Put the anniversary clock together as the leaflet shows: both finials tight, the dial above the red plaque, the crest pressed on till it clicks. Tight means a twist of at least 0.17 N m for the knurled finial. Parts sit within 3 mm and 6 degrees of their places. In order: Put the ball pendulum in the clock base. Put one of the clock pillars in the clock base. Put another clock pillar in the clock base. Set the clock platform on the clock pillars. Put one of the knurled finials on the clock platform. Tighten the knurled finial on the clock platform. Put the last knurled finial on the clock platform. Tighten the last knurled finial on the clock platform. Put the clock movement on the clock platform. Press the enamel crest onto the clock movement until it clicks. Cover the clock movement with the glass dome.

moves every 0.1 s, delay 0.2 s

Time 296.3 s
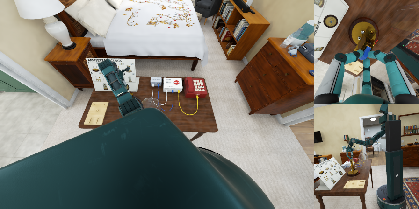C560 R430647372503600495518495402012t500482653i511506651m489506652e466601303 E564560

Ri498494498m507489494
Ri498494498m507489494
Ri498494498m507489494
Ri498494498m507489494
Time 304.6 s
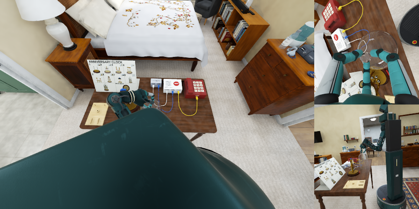C560 R483642338544586525425550457022t500481653i516509653m483510653e481634271 E564560

Rt500521488i475485482m525486483
Rt500519489i476486484m524486485
R500499499t500517491i479488487m520488488
Rt500518490i478487485m522488486
Rt500519489i477486484m523487485
R500494499500498500500
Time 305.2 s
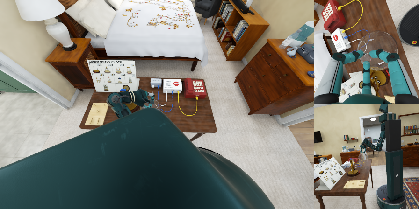C560 R483643338544586525425550457018t500482651i515508650m485509650e481634271 E564560

R500484498500494500500
R497470500501490500500
R494458502501488500500
R490448505501488500500
R488445507500488500500
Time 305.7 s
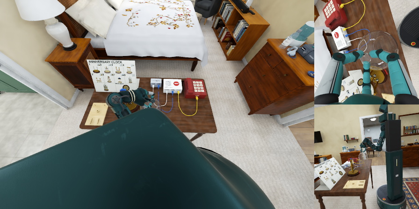C560 R483638338542587528429550451018t500483651i515509650m485509650e480634270 E564560

R486444508500489500500
R486445508500489500500
R486445508501489500500
R486445509501489500500
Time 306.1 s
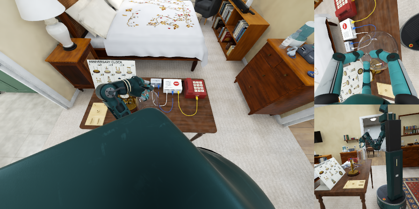C560 R478617341536587534438550440018t500483651i515509650m485509650e473627278 E564560

R483446511500488500500
R477450513500487500500
R469455517500488500500
R462461522501488500500
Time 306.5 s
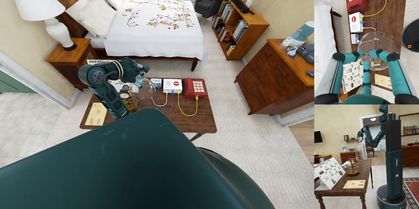C560 R472596346530587540448550431018t500483651i515509650m485509650e464614289 E564560

R458469525501489500500
R455479527501490501500
R454487528501492501500
R454493529501493501500
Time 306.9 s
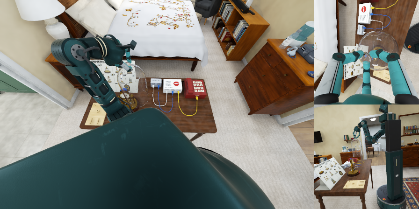C560 R458581355524587544461550423018t500483651i515509650m485509650e456599295 E564560

R458496526501493501500
R464498521501494501500
R473499515501496501500
R483500509501497501500
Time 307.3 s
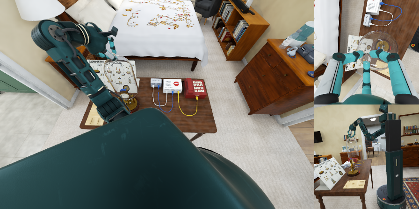C560 R439578367519587546469550419018t500483650i515509650m485509650e451589297 E564560

R491499504
R497498501
R499497499
hold
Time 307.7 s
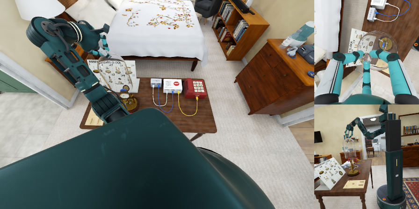C560 R431579372516587547472550418018t500483650i515509650m485509650e449584297 E564560

hold
hold
hold
Ri477485484m523488485
R502496497i477485484m523488485
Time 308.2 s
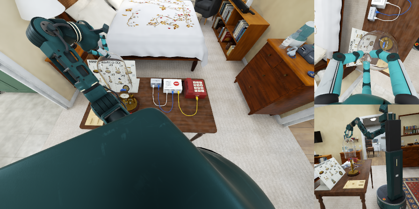C560 R430579372516587547472550418018t500483650i515509650m485509650e449584297 E564560

R502496496i477485484m523488485
Ri477485484m523488486
Ri477485484m524488486
Ri477485484m524488485
R501497498i477485484m524488486
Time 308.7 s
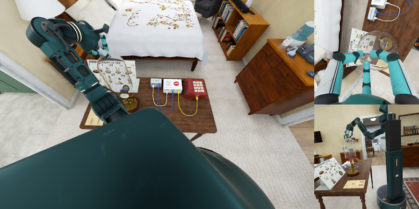C560 R430579372516587547472550418018t500483650i515509650m485509650e449585297 E564560

R502506499i477485484m524488485
R502517500i477485484m524488485
R502531500i477485484m524488485
R501537499i477485484m524488485
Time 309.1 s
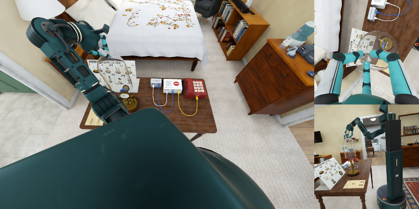C560 R431580372516587548472550418018t500483650i515509650m485509650e449585297 E564560

R501542498i477485484m524488485
R500541497i477485484m524488485
R500542496t501518490i477485484m524488485
R501542496t501518490i477485484m524488485
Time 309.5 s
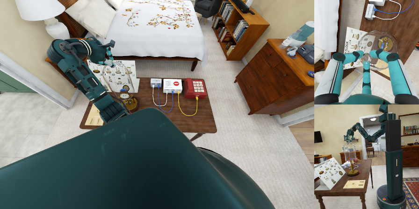C560 R431595372516587547472550418018t500483650i515509650m485509650e452596294 E564560

R502544497t501518490i477485484m524488485
R502544499t501518490i477485484m524488485
R501542499t501518490i477485484m524489485
R501537498t501518490i477485484m524489485
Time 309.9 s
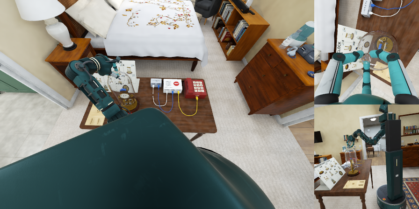C560 R431614372516587547472550418018t500483650i515509650m485509650e457607289 E564560

R500526497t501518490i477485484m524489485
R499515498t501518490i477485484m524489486
R499505498t501518490i477485484m524489485
R500501498t501518490i477485484m524489485
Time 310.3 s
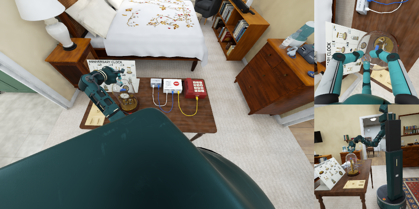C560 R431631372516587547472550418018t500483650i515509650m485509650e460613286 E564560

Rt501518490i477485484m524489486
Rt501518490i477485484m524489486
Rt501518490i477485484m524489486
Rt501518490i477485484m524489486
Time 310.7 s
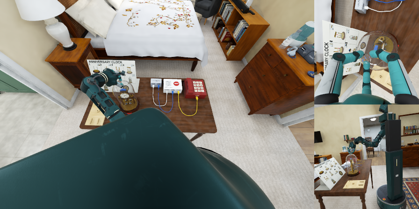C560 R431633372516587547472550418018t500483650i515509650m485509650e461614285 E564560

Rt501518490i477485484m524489486
Rt501518490i477485484m524489486
Rt501518490i477485484m524489486
R500496499t501518490i477485484m524489486
Rt501518490i477485484m524489486
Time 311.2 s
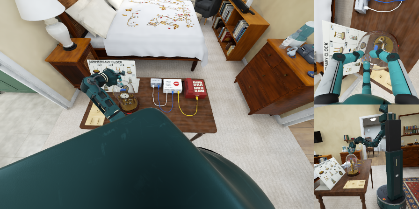C560 R431633372516587547472550418018t500483650i515509650m485509650e461614285 E564560

Rt501518490i477485484m524489486
R500497498t501518490i477485484m524489486
Rt501518490i477485484m524489486
R500498498t501518490i477485484m524489486
R500499499t501518490i477485484m524489486
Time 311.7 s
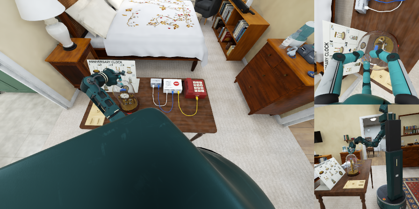C560 R431633372516587547472550418018t500483650i515509650m485509650e460614285 E564560

R501501499t501518490i477485484m524489486
R501502499t501518490i477485484m524489486
R501503498t501518490i477485484m524489486
R500503498t501518490i477485484m524489486
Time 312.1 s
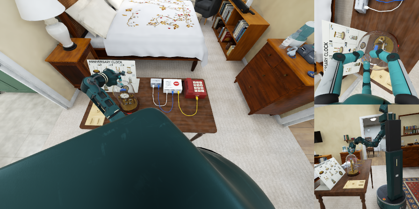C560 R431634372516587547472550418018t500483650i515509650m485509650e461614285 E564560

R499506498t501518490i477485484m524490486
R498508498t501518490i477485484m523490486
R498509497t501519490i478485484m523490486
R499498499t501519490i478485485m523490487
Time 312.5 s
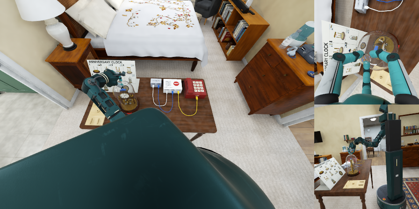C560 R431635373516586548472551418018t500483651i515508650m485509650e460614286 E564560

Rt501519490i478485485m523490487
Rt501519490i478485485m523490487
Rt501518489i478485484m523490486
Rt501519489i478485484m523490486
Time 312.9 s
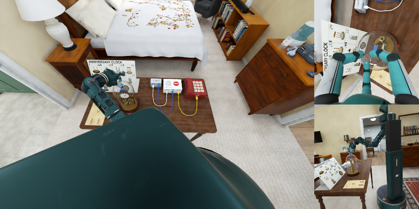C560 R431635373516587548472550418018t500483651i515508650m485509650e460614286 E564560

Rt501519489i478485484m523490486
R499498498t501518489i478484484m523490486
R500496498t501518489i478484484m523490486
R500494498t501518489i478484484m523490486
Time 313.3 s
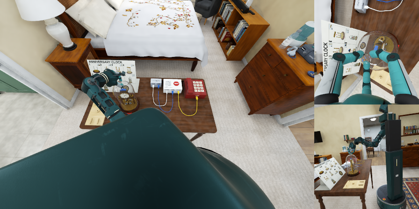C560 R431635373516587547472550418017t500483650i515508650m485509650e460614286 E564560

R499494498t501518490i478484484m523490486
R498494498t501518490i478484484m523490486
R498495498t501518490i478484484m523490486
R499496499t501518490i478484484m523490486
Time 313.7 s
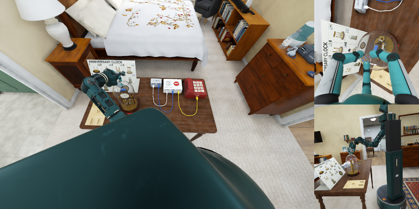C560 R431634372516587547472550418018t500483650i515508650m485509650e461614285 E564560

R500499499t501518490i478484484m523490486
R500501499t501518490i478484484m523490486
R500502498t501518490i478484484m523490487
R500502497t501518490i478484484m523490487
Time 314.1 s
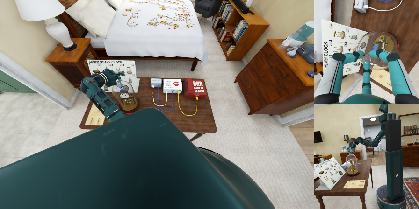C560 R430634372516587547472550418018t500483650i515508650m485509650e460614285 E564560

R500501497t501518490i478484484m523490487
R500502498t501518490i478484484m523490487
R501502498t501518490i478484484m523490487
R501502498t501518490i478484484m523490487
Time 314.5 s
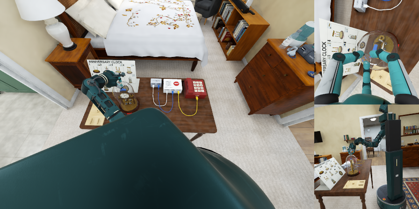C560 R430636372516587547472550418018t500483650i515508650m485509650e460614285 E564560

Rt501518490i478484484m523490487
Rt501518490i478484484m523490487
Rt501518490i478484484m523491487
Rt501518490i478484484m523491487
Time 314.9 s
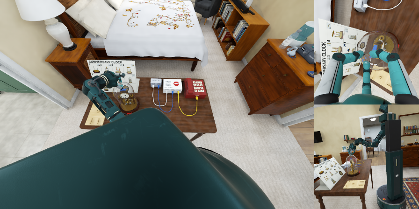C560 R430637372516586548472550418018t500483650i515508650m485509650e460615285 E564560

R500503499t501513494i484488490m517493492
Rt500504498i495496498m505498498
Rt500499500i501500500m499500500
Rt500499500i501501500m499501500
R499500497t500499499i502501500m498501500
R498492494t500499499i502501500m498501500
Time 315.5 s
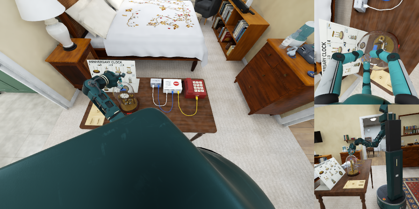C560 R430637372516586548472551418020t500481651i515509650m484509650e460615285 E564560

R496481490t500494500i506504501m494504501
R494467486t500487500i513507501m488507501
R493460483t500487501
R493458483t500492501i508504501m493504501
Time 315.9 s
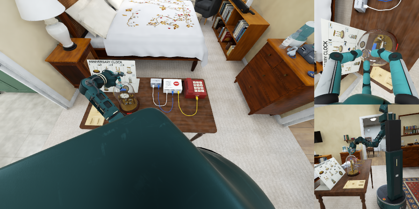C560 R429632369516586548472550418030t500476651i520511651m480512651e460614284 E564560

R494461486
R497471491
R499481495
R500492497
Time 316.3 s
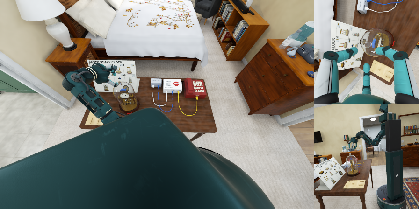C560 R426616364516586548472550418051t500466652i530517652m471517652e455610284 E564560

hold
hold
R500500500
hold
hold
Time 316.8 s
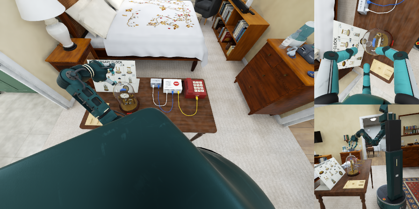C560 R426613362516586548472550418051t500466652i530517652m471517652e453609285 E564560

R500500501
R500501501
hold
hold
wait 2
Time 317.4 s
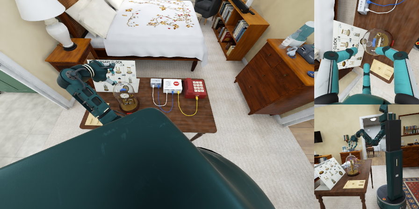C560 R426613363516586548472550418051t500466652i530517652m471517652e453608285 E564560

hold
hold
hold
hold
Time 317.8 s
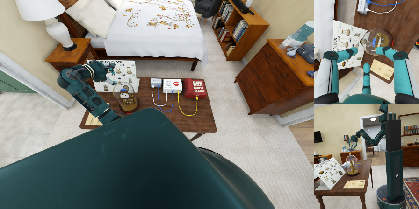C560 R426613363516586548472550418051t500466652i530517652m471517652e453609285 E564560

hold
hold
hold
hold
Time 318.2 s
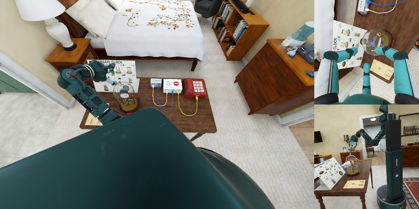C560 R426613363516586548472550418051t500466652i530517652m471517652e453609285 E564560

done
